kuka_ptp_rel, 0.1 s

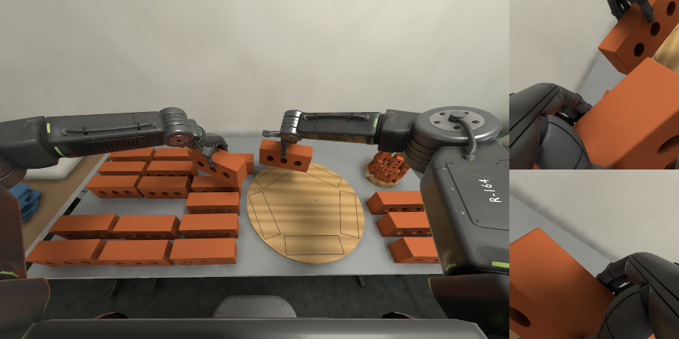R joints 96 27 -112 86 58 -64 86, 635 -123 202, 0 1 -100, 97 -24 0, 54, tips 12 5 104, 18 71 105, 3 71 105, -11 71 102, -23 71 92. L joints 102 48 -109 110 69 -48 43, 543 119 249, 0 0 -100, -87 50 0, 54, tips 13 -5 105, 18 -72 106, 4 -72 105, -10 -71 102, -23 -71 92. Torso joints 730. Base. Head 0 49. Camera 135 -7 658, 66 0 -76, 0 -100 -1

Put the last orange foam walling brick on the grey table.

R: PTP_REL {A1 -0.02, A2 0.17, A3 -0.01, A4 0.03, A5 0.00, A6 0.14, A7 -0.08}
R: GRIP(38.8)
L: PTP_REL {A1 0.01, A2 -0.23, A3 0.02, A4 -0.07, A5 -0.05, A6 -0.11, A7 0.16}
L: GRIP(39.0)
L: SET_little({little_x 0.3, little_y 1.1, little_z 0.2})
SET_base({forward -6.0, left 17.4, turn_left 0.10})
